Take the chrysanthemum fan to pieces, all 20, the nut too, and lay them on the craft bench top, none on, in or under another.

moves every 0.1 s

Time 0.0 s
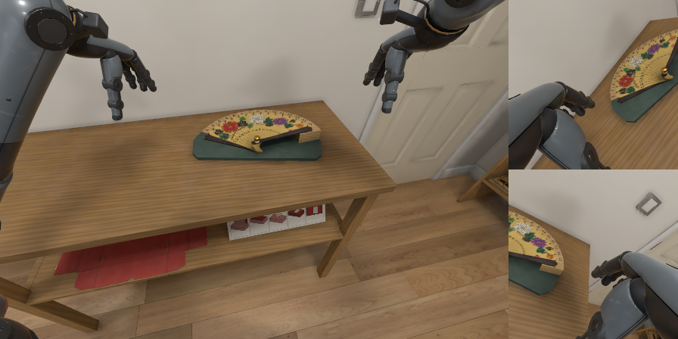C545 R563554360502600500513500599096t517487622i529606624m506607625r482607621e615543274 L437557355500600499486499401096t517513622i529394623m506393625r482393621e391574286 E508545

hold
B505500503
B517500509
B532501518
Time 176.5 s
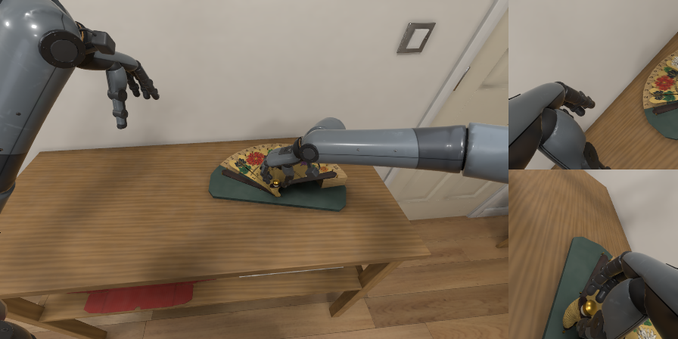C545 R515626361502600505411500545033t517522624i526571624m506571625r487540567e594541293 L437562355500600499486499401096t517513622i529394623m506393625r482393621e390576284 E508545

R500499500500526501500e504494497
R499501499500526501500
R499501499500528501500
R500501500501532501500
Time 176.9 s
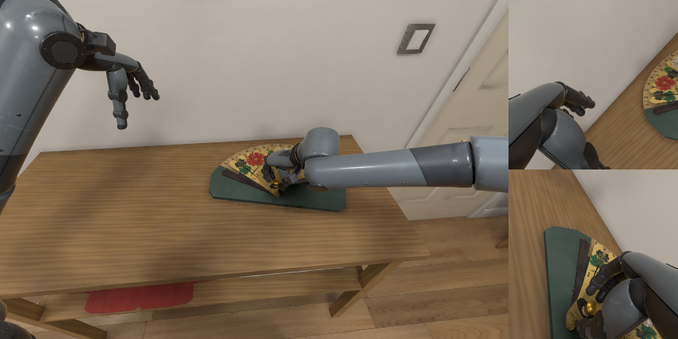C545 R515627361503600503435500576033t517522624i526571624m506571625r487540567e597544292 L437562355500600499486499401096t517513622i529394623m506393625r482393621e390576284 E508545

R499499502501534501500
R498499501501535501500
R499500501501535501500e489513507
R499500500501534501500
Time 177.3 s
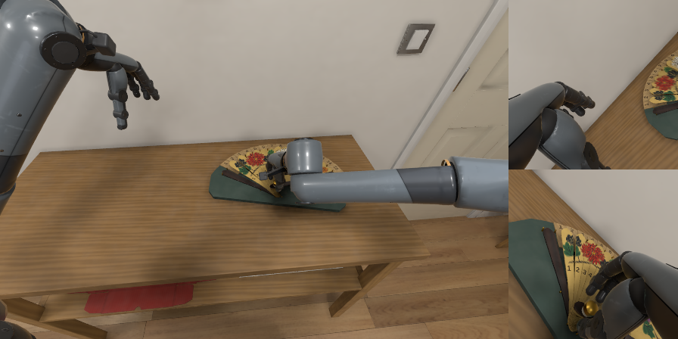C545 R514627362502600502482498598033t517522624i526571624m506571625r487540567e596553293 L437563355500600499486499401096t517513622i529394623m506393625r482393621e390577284 E508545

R500500501501535501500
R500501500500535500500e477510513
R500501501500535500500
R499500501500535500500
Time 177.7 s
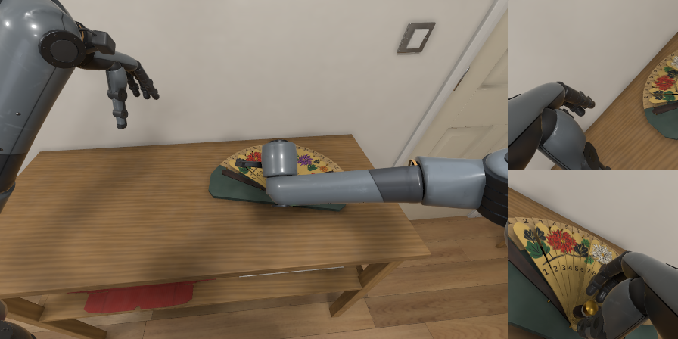C545 R515626363502600502534497594033t517522624i526571624m506571625r487540567e587557297 L437561355500600499486499401096t517513622i529394623m506393625r482393621e390576284 E508545

R499500500500534500500e471508511
R500501499499534500500
R500500500499529500500
R500501500499522500500
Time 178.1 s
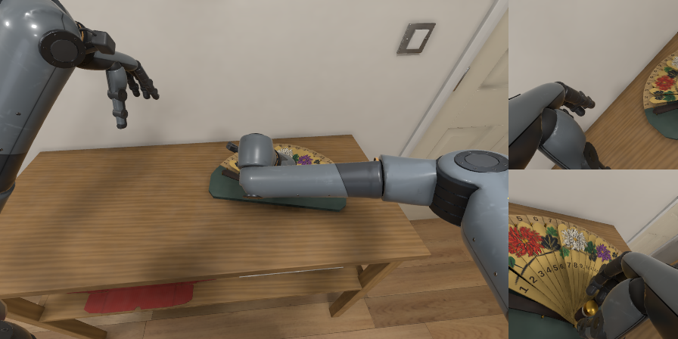C545 R515627364502600501574498567033t517522624i526571624m506571625r487540567e576561301 L437562355500600499486499401096t517513622i529394623m506393625r482393621e390576284 E508545

R500501500500513500500
R499500500500505500500
R501500499
hold
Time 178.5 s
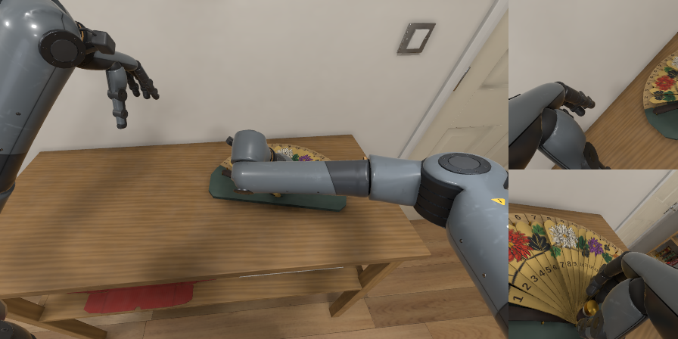C545 R515627364502600501582498558033t517522624i526571624m506571625r487540567e573563302 L437562355500600499486499401096t517513622i529394623m506393625r482393621e390576284 E508545

R500500500t501503500i500497500m500498500
Rt502515500i499493500m500491500
Ri499492500m500491500
hold
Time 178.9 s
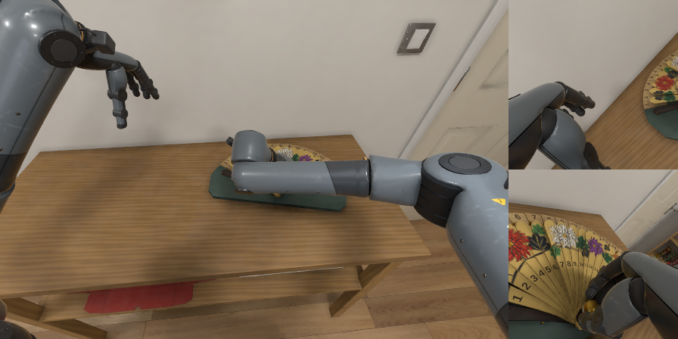C545 R515627364502600501581498558016t518533624i525565625m506564625r487540567e573563302 L437562355500600499486499401096t517513622i529394623m506393625r482393621e390576284 E508545

Rt501506499
Rt502508498m500496499
R500500500t502511497i500498500m500494498
Rt502513496i500497500m500492497
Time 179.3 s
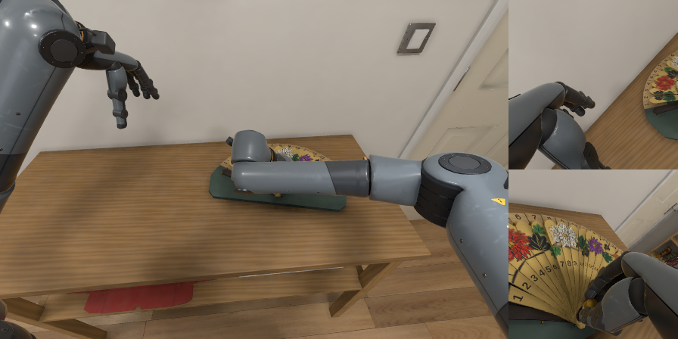C545 R515627364502600501581498558012t519535624i525564625m506563625r487540567e573563302 L437562355500600499486499401096t517513622i529394623m506393625r482393621e390576284 E508545

Rt502515495i500496500m500491496
Ri500495499m500490495
Rt502515494i499494498m500489495
hold
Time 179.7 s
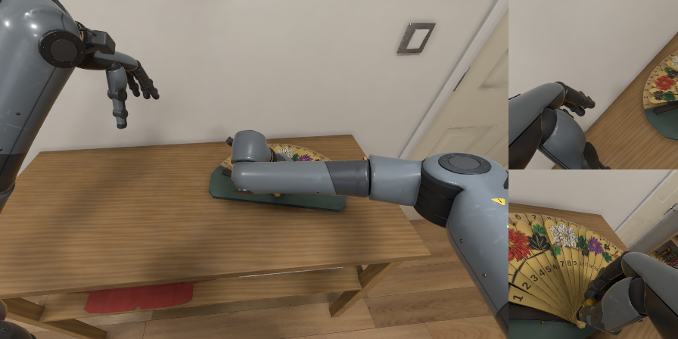C545 R515627364502600501581498558010t520537624i525564625m506563625r487540567e572563302 L437562355500600499486499401096t517513622i529394623m506393625r482393621e390576284 E508545

hold
R499499499500494500500
R499499498500487500500e510493498
R500499499500479499500
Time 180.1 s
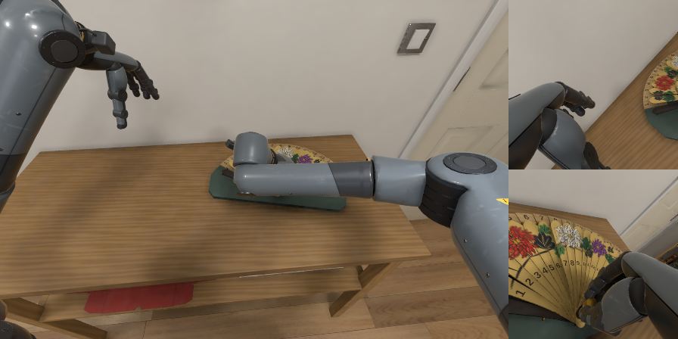C545 R515627364502600501576498565010t521537623i525564625m506562624r487540567e575562301 L437562355500600499486499401096t517513622i529394623m506393625r482393621e390576284 E508545

R500500499500473499500
R501500498500471500500
R501499499500471500500e526489492
R501499499500471500500
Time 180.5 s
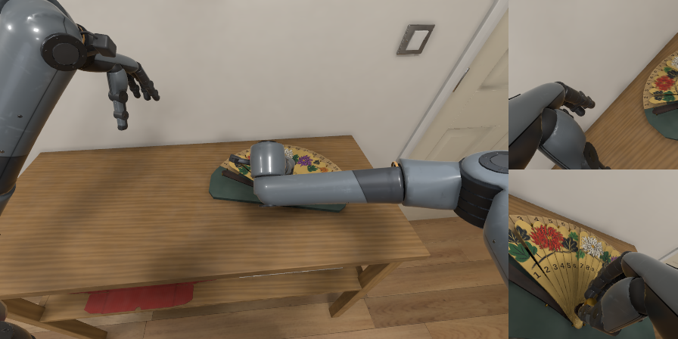C545 R514627363503600502542497591009t522537623i525564625m506561624r487540567e584557299 L437562355500600499486499401096t517513622i529394623m506393625r482393621e390576284 E508545

R501499499499471500500
R501498499499471499500e521490489
R501499499500470499500
R501499500500471500500
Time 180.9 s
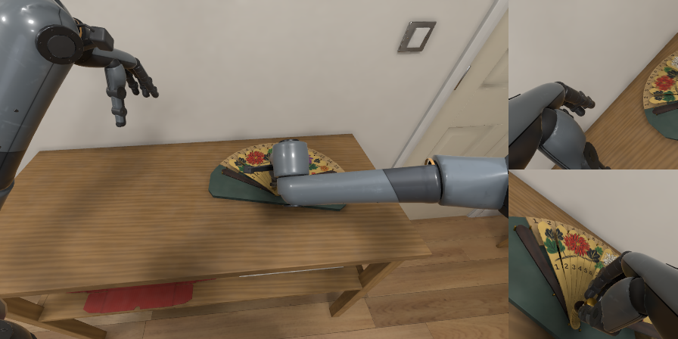C545 R514626362504600503498497600009t522537623i525564625m506561624r487540567e594553294 L437561355500600499486499401096t517513622i529394623m506393625r482393621e390576284 E508545

R502500500499471500500e515489490
R502500500499471500500 Le499498497
R501499500500470500500
R501499500500471500500
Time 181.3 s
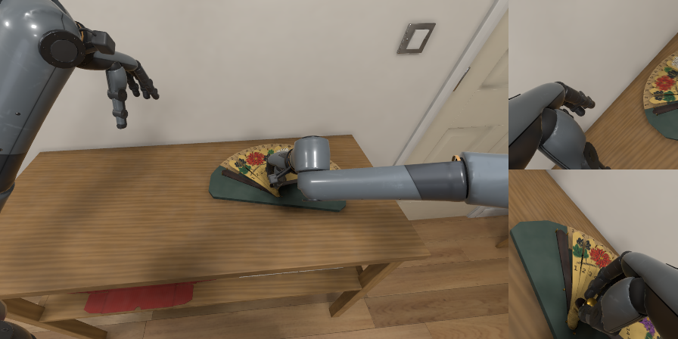C545 R515627361503600504455498589009t522537623i525564625m506561624r487540567e598549291 L437562355500600499486499401096t517513622i529394623m506393625r482393621e390576284 E508545

R501500499499471499500
R501499500499472499500
R501500501500474500500
R502499502500476500500
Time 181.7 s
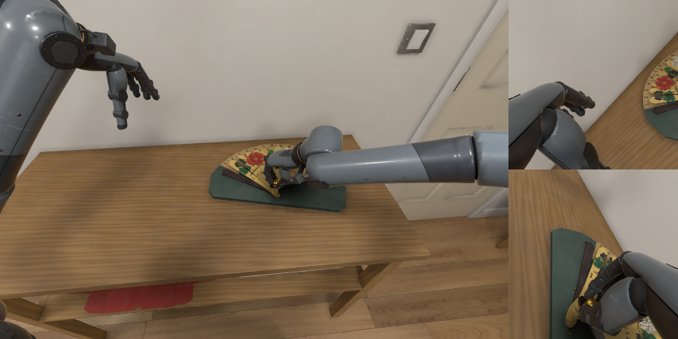C545 R516627361502600504422499563009t522537623i525564625m506561624r487540567e595539292 L437562355500600499486499401096t517513622i529394623m506393625r482393621e390576284 E508545

R501499501500477499500e497508503
R500499500500475499500
R501501499499473499500
R501499500499471499500
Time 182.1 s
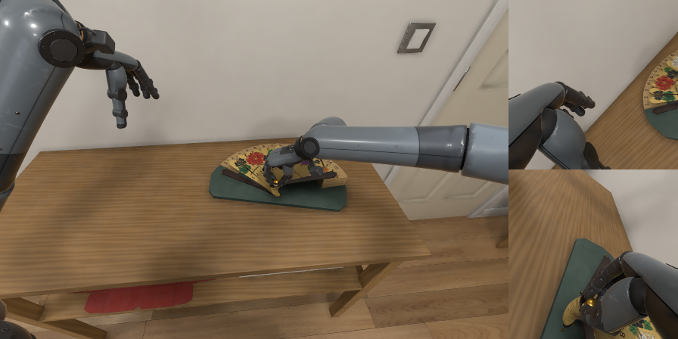C545 R516626361501600505405500530009t522537623i525564625m506561624r487540567e595546294 L437562355500600499486499401096t517513622i529394623m506393625r482393621e390576284 E508545

R501500500499470499500 L500500500
R500500500500470499500
R500500500500470499500e477513512
R500499501500470499500
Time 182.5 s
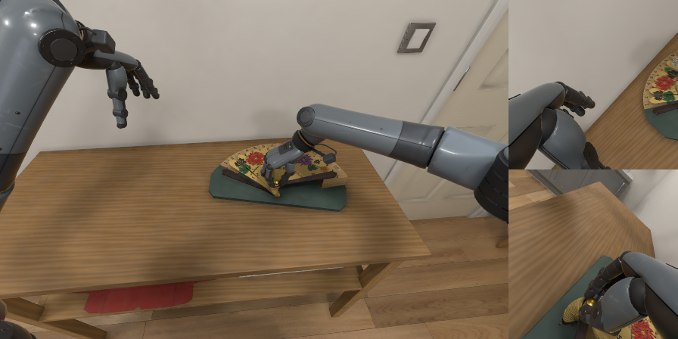C545 R517626361500600505401501485009t522537623i525564625m506561624r487540567e588554297 L437561355500600499486499401096t517513622i529394623m506393625r482393621e390576284 E508545

R500499502500471499500t497499501i500498499m500500501
R500500501500473499500t496498502m500501501e467505511
R500500500500478499500t497498502i500497499 L499500499
R500500500500485499500t499502500i500497499m500499499
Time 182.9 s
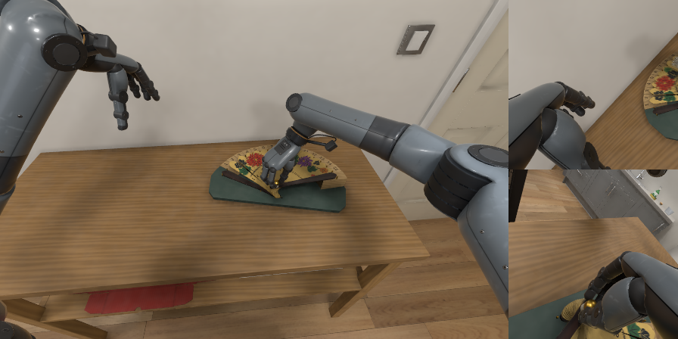C545 R518628361499600505415501448013t519533625i525563624m506563626r487540567e575559301 L437563355500600499486499401096t517513622i529394623m506393625r482393621e390577283 E508545

R500501499500493499500t500506499m500497499
R501499500500498499500t501509496i500498500m500496497
hold
Rt500503499i500501501m500499500 L501499500
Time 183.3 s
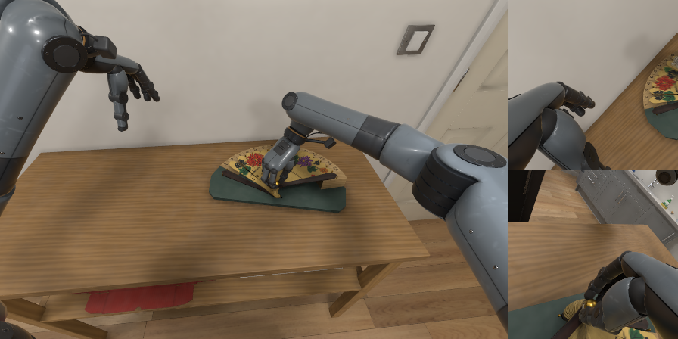C545 R518628361499600504418502442011t519535624i525563625m506563624r487540567e572559302 L437563355500600499486499401096t517513622i529394623m506393625r482393621e390577283 E508545

Rt500503499m500497500
Rt500505499
R500498501t500507498i500498499m500494499
R500497501t501508497i500498498m500492498
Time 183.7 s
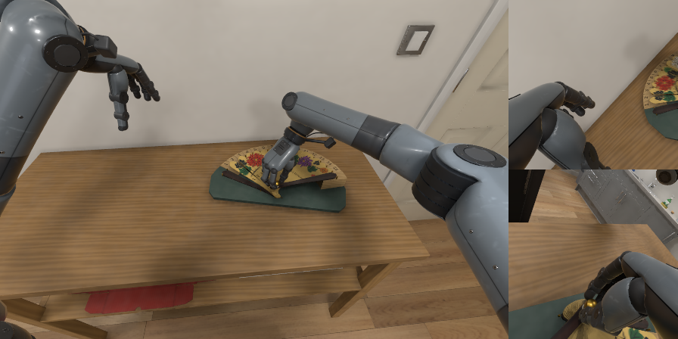C545 R518627362500600504418502442012t519535624i525564625m506563626r487540567e572559302 L437563355500600499486499401096t517513622i529394623m506393625r482393621e390577283 E508545

R500497500t501509497m500491497
R500497499t501511497i500497499m500491496
hold
hold
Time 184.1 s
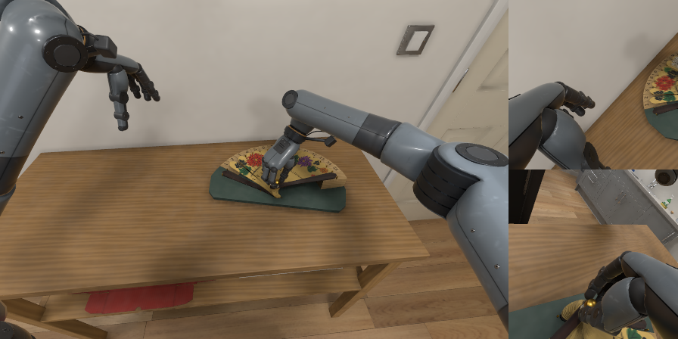C545 R518626362500600504418502442010t521536624i525563624m506562625r487540567e573559302 L437563355500600499486499401096t517513622i529394623m506393625r482393621e390577283 E508545

hold
R500498500
R499495499
R497492498500501500500
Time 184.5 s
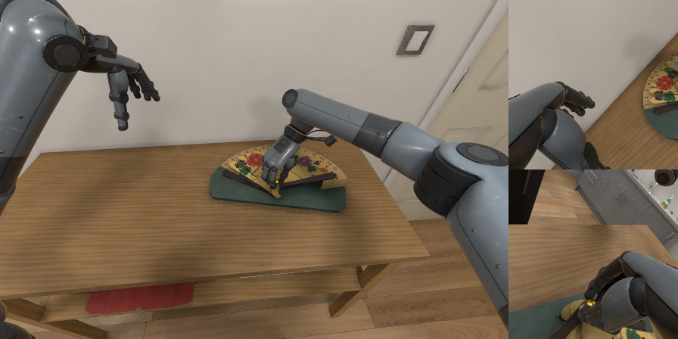C545 R518625361500600504418502442010t521536624i525563624m506562625r487540567e573558302 L437563355500600499486499401096t517513622i529394623m506393625r482393621e390577283 E508545

R495492495500502500500 L500500499
R488494491500504500500
R482497486500507500500
R477502482499509500500e512495497
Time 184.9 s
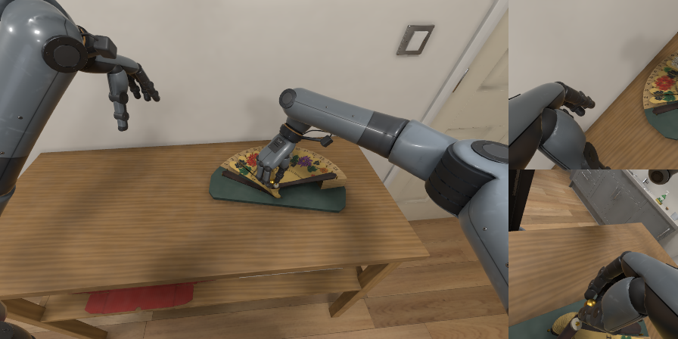C545 R513623358500600504415502448010t521536624i525563624m506562625r487540567e577557301 L437563355500600499486499401096t517513622i529394623m506393625r482393621e390577283 E508545

R473505479499510501500
R472506478499511501500
R472506479500511501500
R472508477500511501500
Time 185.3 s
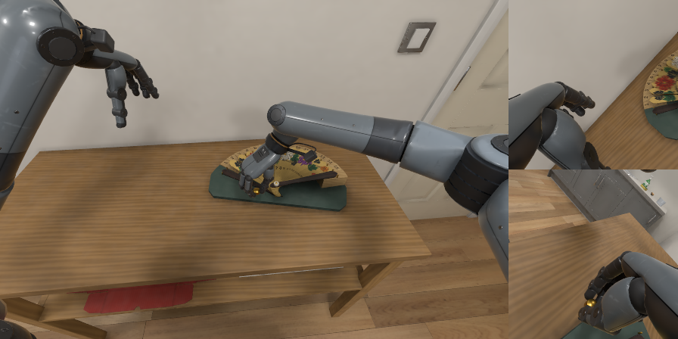C545 R501624348500600503408502462010t521536624i525563624m506562625r487540567e581554300 L437561355500600499486499401096t517513622i529394623m506393625r482393621e390576284 E508545

R471508477499511501500
R471507477499511501500e498492501 L500500500
R471508477500511501500
R473508478500510500500t498501499i500499500m500500499
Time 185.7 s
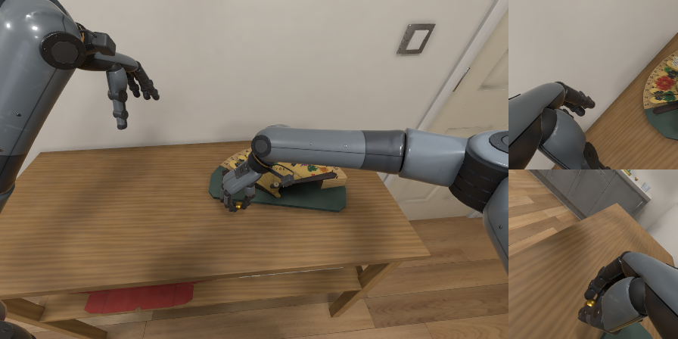C545 R488628338500600502402501478010t521536624i525563624m506562625r487540567e580552300 L437562355500600499486499401096t517513622i529394623m506393625r482393621e390576284 E508545

R475510479500509500500i500499501
R481512484500507501500t498503499m500500498
R487515489500505501500t499505499i500498500m500498498
R492518494500503501500t500507499m500496498
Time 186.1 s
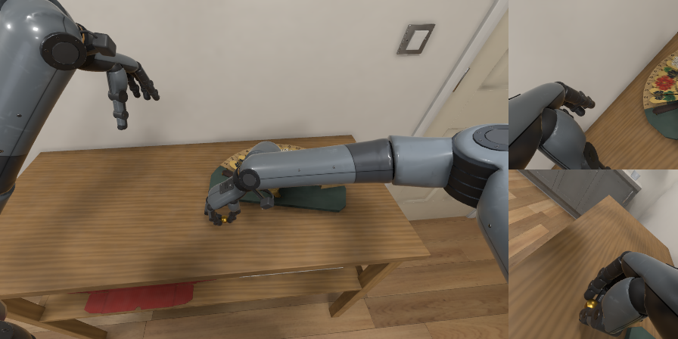C545 R479634331500600502401500489012t519535624i525563625m506564624r487540567e576551302 L437562355500600499486499401096t517513622i529394623m506393625r482393621e390576284 E508545

R497520497t501508499i500497499m500494499e493506502
R499518499500501500500t501509498i500497498m500492499
R500513501
R501509501t499501499i500500499m500499500
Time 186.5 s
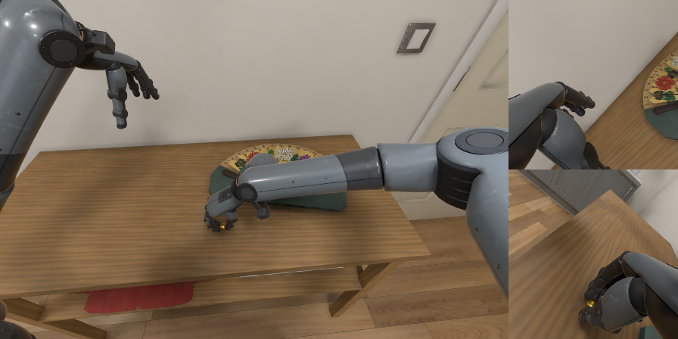C545 R478641330500600502400500491011t520536625i525563624m506562625r487540567e574553302 L437562355500600499486499401096t517513622i529394623m506393625r482393621e390576284 E508545

R501506500t499502499i500500501m500499499
R500503500t499504498m500498498
Rt500506497i500499501m500496497
R500500500t500507497i500498500m500494497
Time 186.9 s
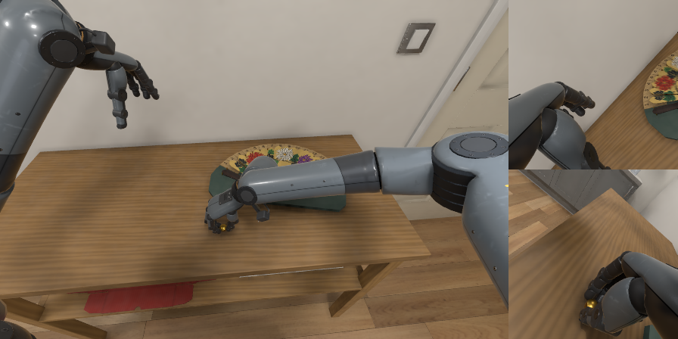C545 R478643331500600502400500491012t520535624i525564625m506563624r487540567e574555302 L437562355500600499486499401096t517513622i529394623m506393625r482393621e390576284 E508545

Rt501508497i500497499m500493497
Rt501510498m500492498
hold
R500500500
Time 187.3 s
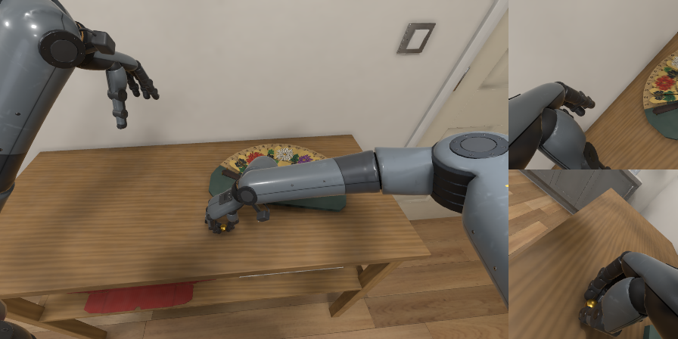C545 R478643331500600502400500491010t521536624i525563625m506562625r487540567e574555302 L437562355500600499486499401096t517513622i529394623m506393625r482393621e390576284 E508545

R500501500
R500502500t498501500i500500499m500499500
Ri500499499
Rt498502500m500498499
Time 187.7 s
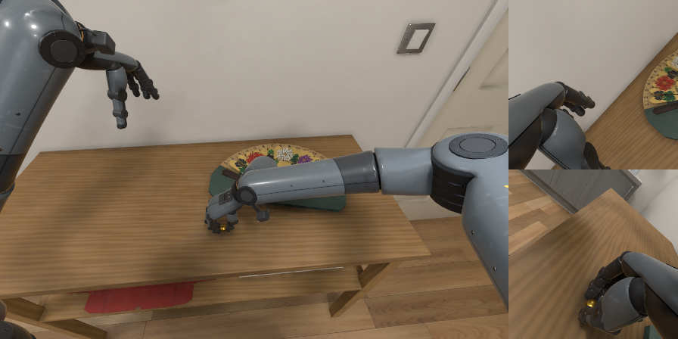C545 R478643331500600502400500491012t520535624i525564625m506563625r487540567e574555303 L437562355500600499486499401096t517513622i529394623m506393625r482393621e390576284 E508545

R501502500t499503499i500498499m500497498
Rt499504498i500497499m500495497
Rt500505498i500497500m500494497
Rt500502499i500499500m500498499
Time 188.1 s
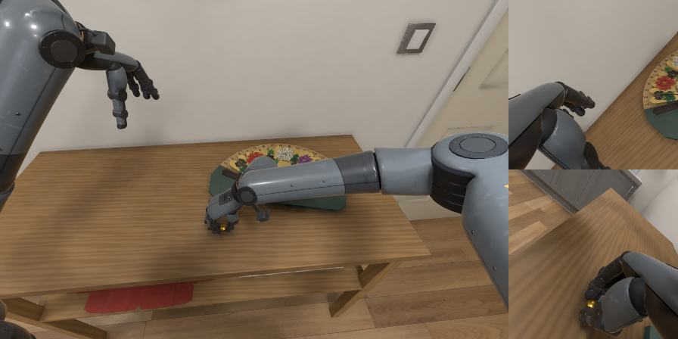C545 R478643331500600502400500491011t520535624i525563624m506562624r487540567e574555302 L437562355500600499486499401096t517513622i529394623m506393625r482393621e390576284 E508545

Rt500500501i500501500m500501501
Rt500499501i500502500m500502501
Rt500498501i500502500m500502501
Rt500497500i500502500m500502500
